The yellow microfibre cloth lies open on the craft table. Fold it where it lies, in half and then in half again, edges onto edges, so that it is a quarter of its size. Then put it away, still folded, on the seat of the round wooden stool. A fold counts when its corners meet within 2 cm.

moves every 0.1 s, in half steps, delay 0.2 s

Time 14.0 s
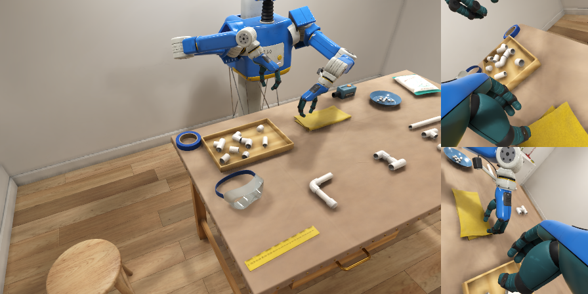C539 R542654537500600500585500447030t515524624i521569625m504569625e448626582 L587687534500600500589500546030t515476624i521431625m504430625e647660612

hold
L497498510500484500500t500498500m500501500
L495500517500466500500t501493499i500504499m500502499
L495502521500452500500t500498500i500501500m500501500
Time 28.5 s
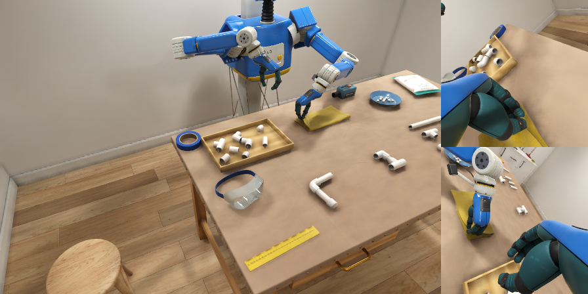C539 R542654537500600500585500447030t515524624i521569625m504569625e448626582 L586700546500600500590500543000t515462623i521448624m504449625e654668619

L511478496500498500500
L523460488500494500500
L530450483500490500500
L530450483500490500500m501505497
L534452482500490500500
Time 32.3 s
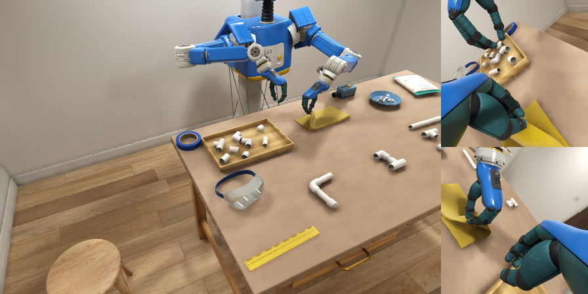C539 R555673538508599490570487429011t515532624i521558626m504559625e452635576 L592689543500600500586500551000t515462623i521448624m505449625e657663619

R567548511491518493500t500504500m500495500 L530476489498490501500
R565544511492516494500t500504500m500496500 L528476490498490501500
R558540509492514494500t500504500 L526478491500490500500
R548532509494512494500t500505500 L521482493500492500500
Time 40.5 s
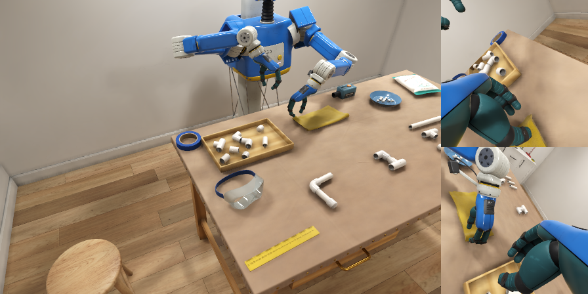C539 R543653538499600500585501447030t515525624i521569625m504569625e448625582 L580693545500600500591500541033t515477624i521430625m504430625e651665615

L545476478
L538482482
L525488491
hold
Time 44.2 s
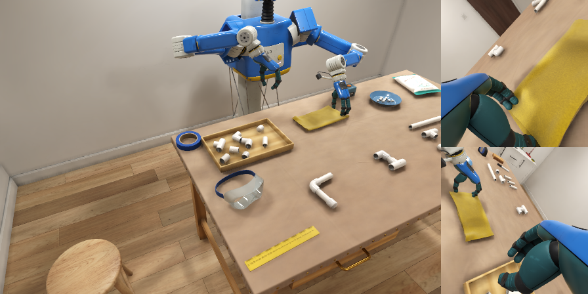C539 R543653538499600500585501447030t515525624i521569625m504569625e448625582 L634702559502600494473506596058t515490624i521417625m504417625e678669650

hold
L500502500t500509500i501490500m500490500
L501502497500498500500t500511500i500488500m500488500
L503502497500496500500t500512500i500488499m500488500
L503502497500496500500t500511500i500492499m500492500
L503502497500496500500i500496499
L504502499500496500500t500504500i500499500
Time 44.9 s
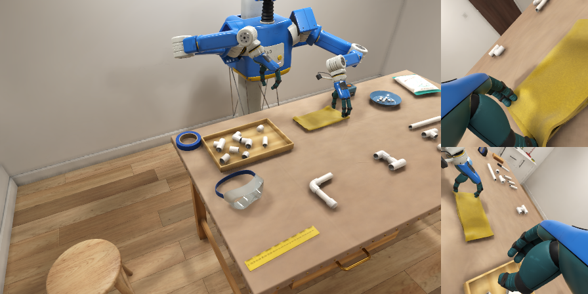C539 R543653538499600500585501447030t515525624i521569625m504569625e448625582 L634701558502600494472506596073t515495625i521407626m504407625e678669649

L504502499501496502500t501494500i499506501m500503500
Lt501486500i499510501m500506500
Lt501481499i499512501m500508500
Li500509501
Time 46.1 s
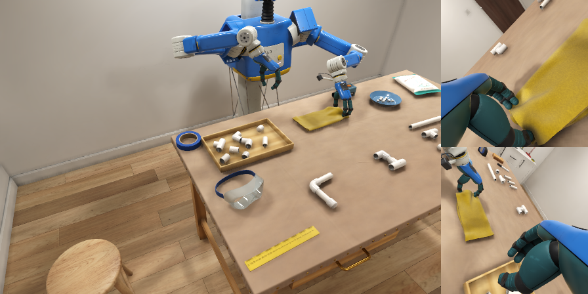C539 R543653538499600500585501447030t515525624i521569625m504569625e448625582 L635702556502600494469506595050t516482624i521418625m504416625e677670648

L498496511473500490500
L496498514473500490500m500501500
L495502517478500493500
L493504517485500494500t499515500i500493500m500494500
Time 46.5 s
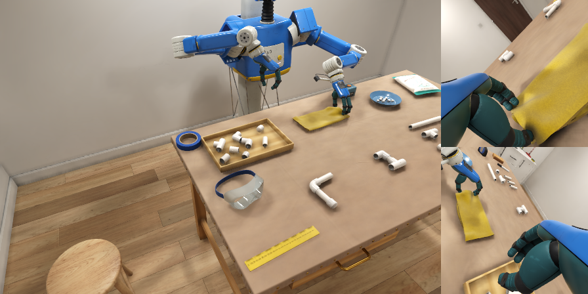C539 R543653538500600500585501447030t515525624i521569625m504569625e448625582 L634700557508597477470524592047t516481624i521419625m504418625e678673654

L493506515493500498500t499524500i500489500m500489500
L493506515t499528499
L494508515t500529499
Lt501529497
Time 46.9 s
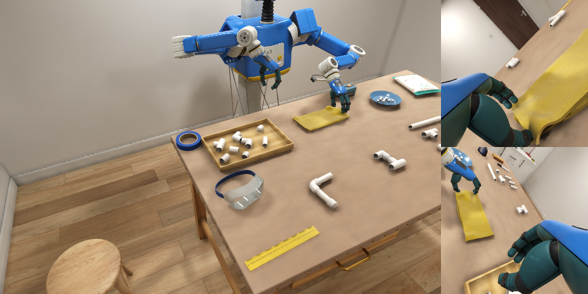C539 R543653538500600500585501447030t515525624i521569625m504569625e448625582 L633700559510595470470531590060t515485624i521410625m504410625e678675656

Lt501527497
L500516506t502527496
Lt502525495
R509498507503500497500 L499516509t502525495
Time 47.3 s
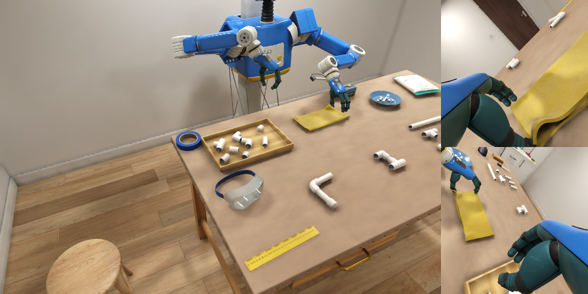C539 R542653538500600500585501447030t515525624i521569625m504569625e448625582 L633699560510595470470531590071t514494625i521408625m504408625e679674656

R527502522515500488500 L501508508t503525494
R547506539528502482500 L503500509t503522495
R560506551538504476500 L510496511t503517495
R570502562547506471500 L519486512t502508497
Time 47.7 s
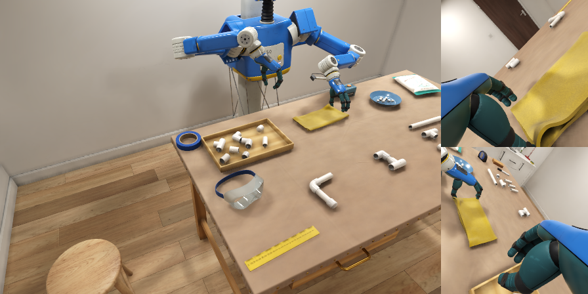C539 R546654541505600507585500447030t515525624i521569625m504569625e449626581 L633699560510595471470530591082t515505623i521408625m504408625e679674656

R580492572558510467500 L529466515500504500500t500500499
R588482577570514465500 L534446520504510501500t498490502
R591470572581518464500e534540465 L539434527511518500500t498483504
R591458561587522465500e531542468 L539426533515522501500
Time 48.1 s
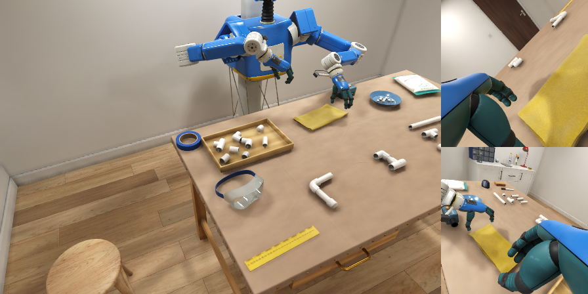C539 R563654556527587542581503442030t515525624i521569625m504569625e453632576 L637694563509596472472529591092t517515620i521408625m504408625e681671659

R587448544593528470500 L539422539518524502500t499491502
R584442528599530474500 L540422543518526504500t499496501
R576444505597532479500 L540426548516524503500
R573448485598534485500 L539428552516522503500
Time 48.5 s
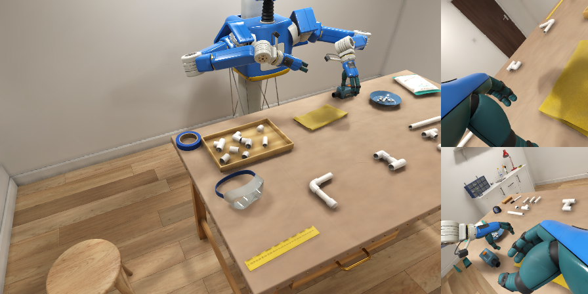C539 R583643568553537576573525437030t515525624i521569625m504569625e460640569 L645679570505598482487518597077t515500624i521408625m504408625e687656668

R570454465600536489500e535500477 L537434559515520501500t500499500
R566464452599538491500 L536440562513518502500e499448558
R561478439598538496500 L534446560511516502500e496454554
R558490429599538497500 L530448557511514502500e494458549
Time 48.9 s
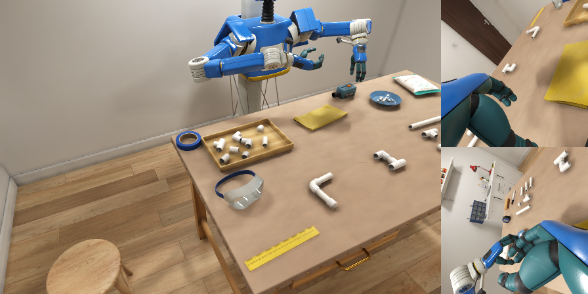C539 R601630561575471560562563454030t515525624i521569625m504569625e469643562 L654664583501600493504507600075t515498624i521408625m504408625e689640683

R553506422596540501500 L525460546509512501500
R548522420594540503500 L518470534507508502500
R546536418597542504500 L509482520504504501500
R542550420597544506500
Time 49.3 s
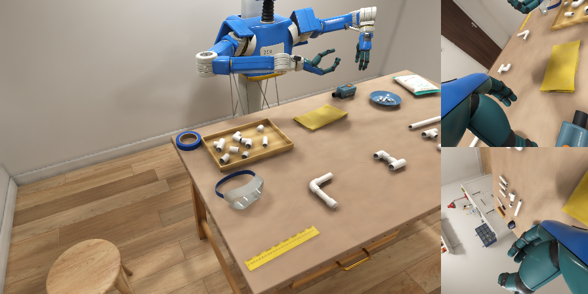C539 R612629545583446513555582486030t515525624i521569625m504569625e476637559 L660656592500600499512501599075t515498624i521408625m504408625e687634691

R536560428596544509500
R529570437594544510500
R524576454592546510500
R522582467593546512500
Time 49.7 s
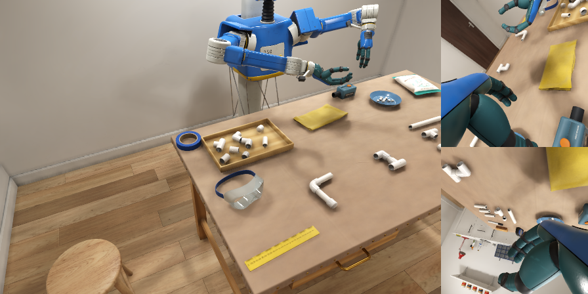C539 R620641527579462453555579528030t515525624i521569625m504569625e489622557 L660655594500600500513500599075t515498624i521408625m504408625e687632693

R521586486594546514500
R518588502594546514500
R516580522589544513500
R514572535583540514500
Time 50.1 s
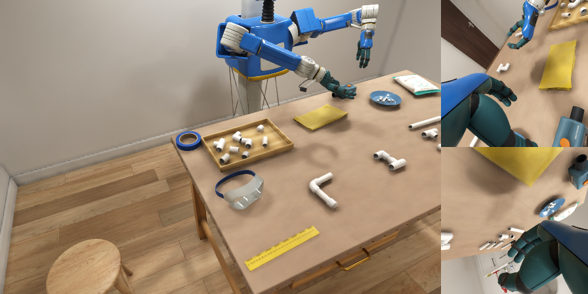C539 R624662520559512420564554555030t515525624i521569625m504569625e506608559 L660655594500600500513500599075t515498624i521408625m504408625e687632693

R512552540570534514500
R509534539557528512500e640434606
R507526540553526511500e609472581
R505532545555524511500e566504538
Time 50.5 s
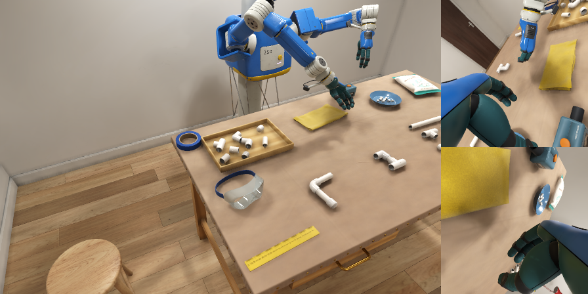C539 R627677527534561428576528559030t515525624i521569625m504569625e532591572 L660655594500600501513499599075t515498624i521408625m504408625e687632693

R504530556560524513500e545514518
R506526566563524516500e537520508
R510516571561524517500e534524505
R512508572559522518500e524526496
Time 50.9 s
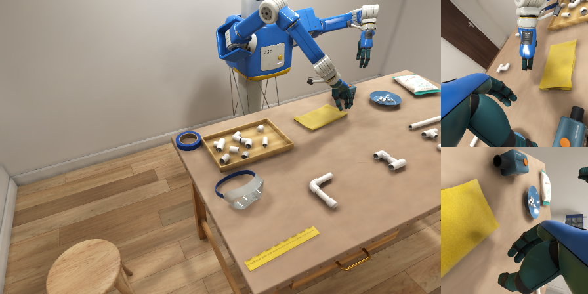C539 R629684538517587454584512554030t515525624i521569625m504569625e548588583 L661655594500600500513500599075t515498624i521408625m504408625e687632692

R510500566554516515500e512528485
R506494555546512511500e504526480
R502494537530508507500e499520484
hold
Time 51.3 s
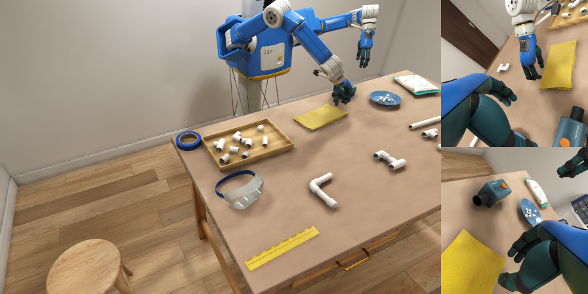C539 R631687554502600491589502545030t515525624i521569625m504569625e552593583 L661655594500600500513500599075t515498624i521408625m504408625e687632692

hold
R498496501500500500500
hold
hold
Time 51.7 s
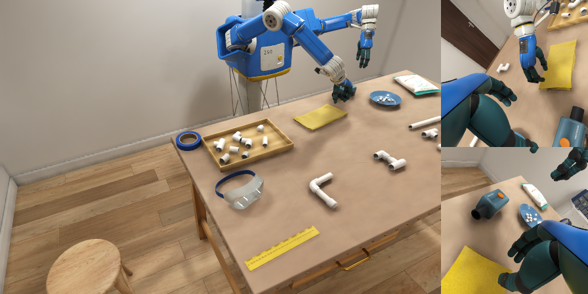C539 R631686557500600500591500542030t515525624i521569625m504569625e552595581 L660655594500600500513500599075t515498624i521408625m504408625e687633692

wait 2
R496496499 L496496499
hold
R496498499
hold
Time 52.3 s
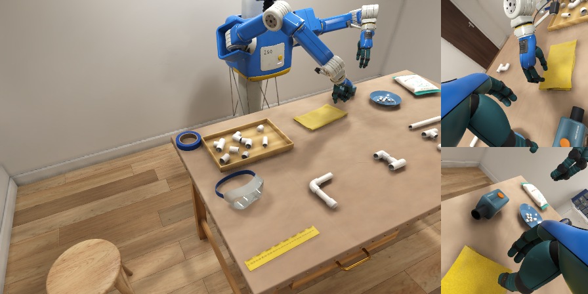C539 R631686557500600500591500542030t515525624i521569625m504569625e552595581 L660655593500600500513500599075t515498624i521408625m504408625e687633692

hold
R498504505500498500500
R494524519500490500500
R492544530500486500500
R493550528500488500500
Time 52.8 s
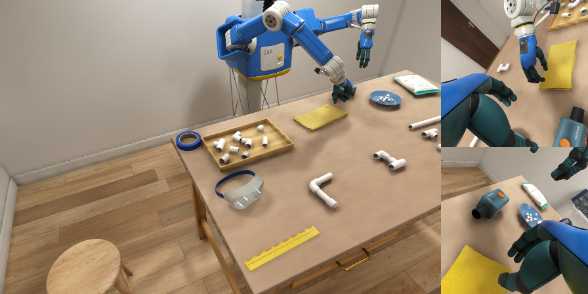C539 R631688558499600500590500543030t515525624i521569625m504569625e552596580 L660655593500600500513500599075t515498624i521408625m504408625e687633692

R496548518500492500500
R497542510
R498532505
hold
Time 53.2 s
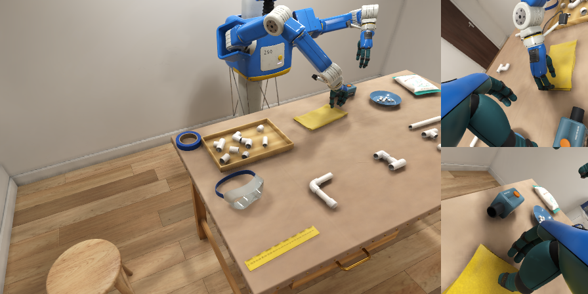C539 R630698562499600500586501550030t515525624i521569625m504569625e553601578 L660655593500600500513500599075t515498624i521408625m504408625e687633692

R498504501
hold
hold
hold
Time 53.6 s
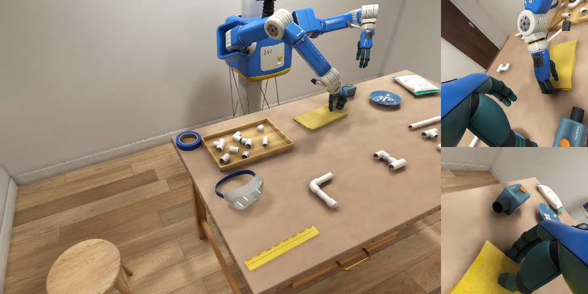C539 R630701563499600500586501550030t515524624i521569625m504569625e554603577 L660655593500600500513500599075t515498624i521408625m504408625e687633692

Rt500506500i500496500m500495500
hold
Ri500496500m500495500
R498504501t500501500i500496500m500495500
Ri500496500m500495500
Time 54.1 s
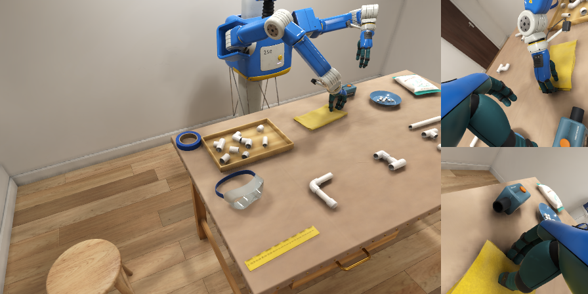C539 R630701563499600500586501550025t515526625i521566625m504565625e554603577 L660655594500600500513500599075t515498624i521408625m504408625e687633692

R498502501i500496500m500495500
Ri500495500m500494499
Ri500495500m500494499
R498504501501500497500i500495500m500495500
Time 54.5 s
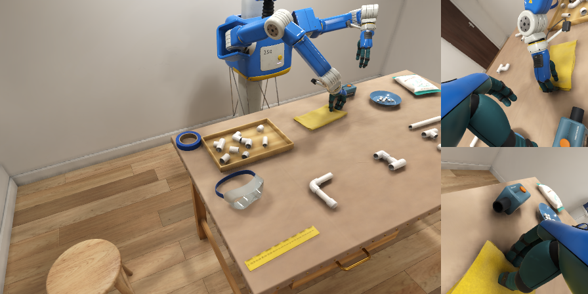C539 R630701563499600500586501550021t515525625i521562625m504560626e554603577 L660655594500600500513500599075t515498624i521408625m504408625e687633692

Ri500495500m500496500
Ri500495500m500496500
Ri500495500m500495500
Ri500494500m500495500
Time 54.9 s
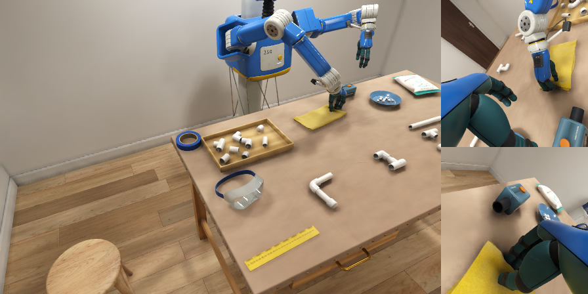C539 R630701563500600500586500550015t515525625i521556626m504554625e554603577 L660655594500600500513500599075t515498624i521408625m504408625e687633692

Ri500494499m500495500
Ri500494499m500495500
Rt500510498m500498498
R496502499t501517496i499493497m500497497
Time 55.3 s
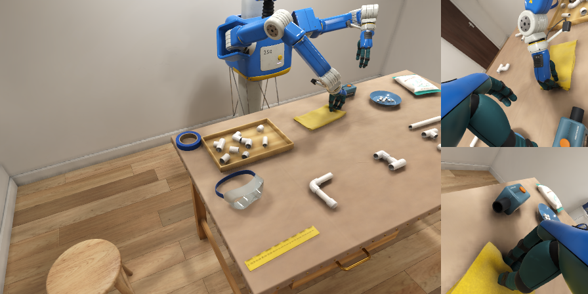C539 R630701563500600500586500550010t515525625i521550625m504549626e554603577 L660655594500600500513500599075t515498624i521408625m504408625e687633692

Rt502523494i499490496m500495497
R498504501
Ri499493497m501495498
Rt501521494m501495498
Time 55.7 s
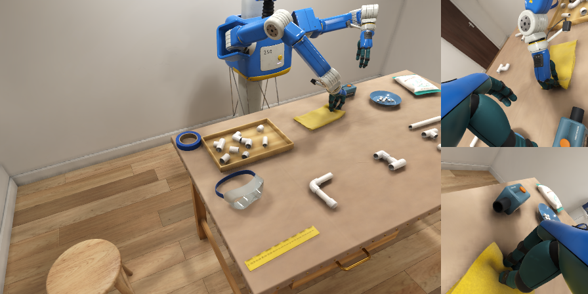C539 R630701563500600500586500550003t515528625i522545624m504547624e553603577 L660655593500600500513500599075t515498624i521408625m504408625e687633692

Ri498493497 L498498501
Rt502521494
R495496498m500495498
R485472493503500497500t502522494i499492496e473492484
R471448483504498494500t502521494e443484469
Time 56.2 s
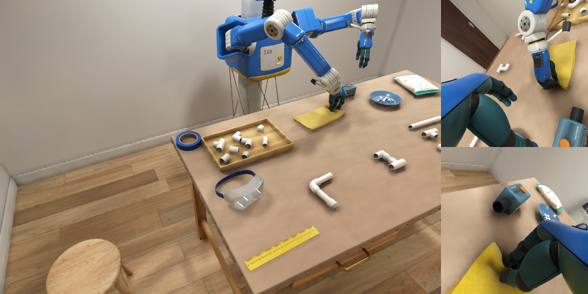C539 R630701563500600500586500550002t515529625i520545624m504546625e553603577 L660655594500600500513500599075t515498624i521408625m504408625e687633692

R452428472505498490500e416480459
R439424464506500487500e407480463
R433430460510500486500e403492464
R428446457512500485500e403506464
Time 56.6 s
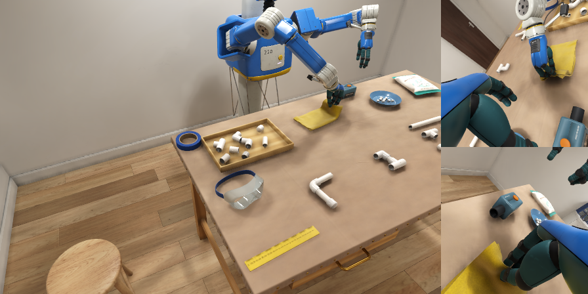C539 R622689557506600503586493551001t515530625i520547624m504546625e537598570 L660655593500600500513500599075t515498624i521408625m504408625e687633692

R420472452513500483500
R417500450512500481500
R422526453511500482500
R431542458509500484500
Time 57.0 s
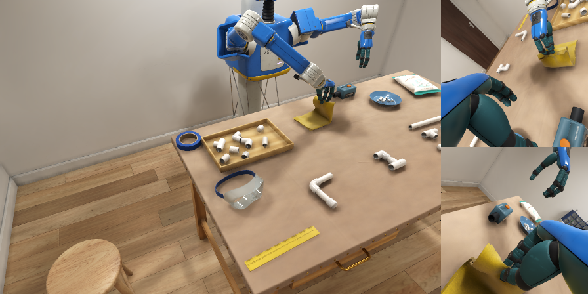C539 R608682549517598511584480550001t515531625i520547624m503546625e521599564 L660655594500600500513500599075t515498624i521408625m504408625e687633692

R444548467508500487500
R457546475506500492500
R471538483502500495500
R477528489503500497500
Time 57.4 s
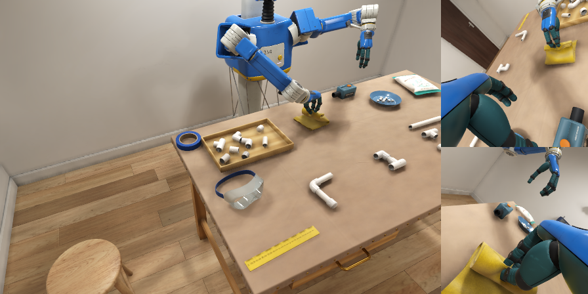C539 R595691541527595517582468548001t515531625i520547624m503547625e507610558 L660655593500600500513500599075t515498624i521408625m504408625e687633692

R488512496501500497500
R495502498
R498498501
hold
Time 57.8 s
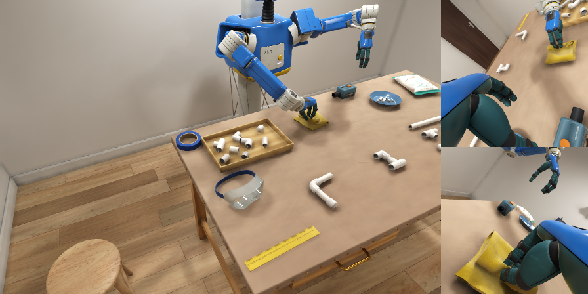C539 R592696539530594518581465548001t515531625i520547624m503547625e504616556 L660655593500600500513500599075t515498624i521408625m504408625e687633692

hold
Rt502515496i500494498m501499499
R498496501t501501499i501511502m500514501
R498494501t500486500i501530503m500530501
R498494501t500481500i500531501m500531500
R499494503t500481500i500525499m501523499
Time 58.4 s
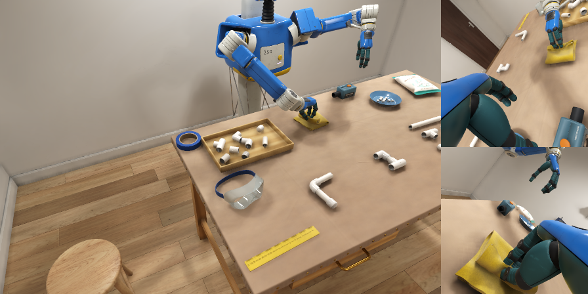C539 R592696539529594518581466548006t515532624i521552626m504553626e504616556 L660655593500600500513500599075t515498624i521408625m504408625e687633692

R499494503t500490500
R487496494i500504499
R469498483t500499500m500501500
R458492476499500503500
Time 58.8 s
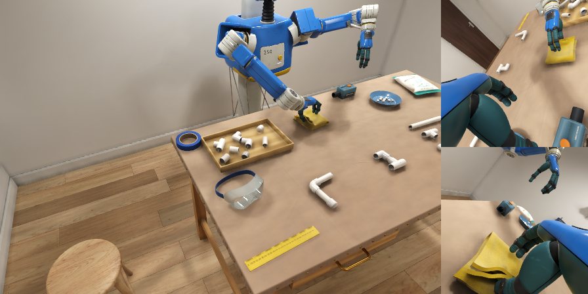C539 R592695539529594518581466548054t515513625i521581626m504581625e504616556 L660655593500600500513500599075t515498624i521408625m504408625e687633692

R456480477498500505500
R471462485494500513500
R490448497486498522500e506452517
R509448507484498527500e517452518
